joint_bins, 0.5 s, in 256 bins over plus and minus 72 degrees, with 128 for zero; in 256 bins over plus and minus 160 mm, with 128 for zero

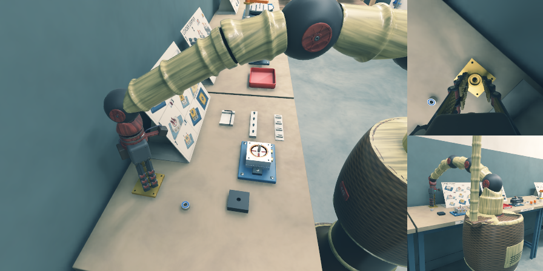R joints -4 59 13 47 0 61 -32, 835 63 32, 0 0 -100, 59 -81 0, 36. Torso joints 277. Camera 585 487 613, 11 -73 -67, -99 -11 -4

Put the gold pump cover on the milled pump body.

129 100 140 155 128 116 127 50 128
